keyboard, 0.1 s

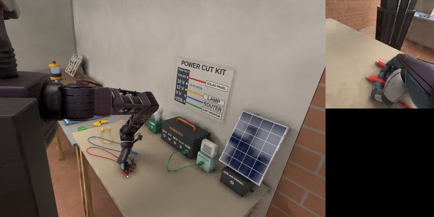R -108 640 735, 48 85 -24, -56 9 -82, 2, tips 15 27 90, 16 46 92, 5 37 55, -8 34 51, -18 33 45. Base. Camera 639, 3 37 93, 100 -8 0

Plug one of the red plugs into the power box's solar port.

> x2
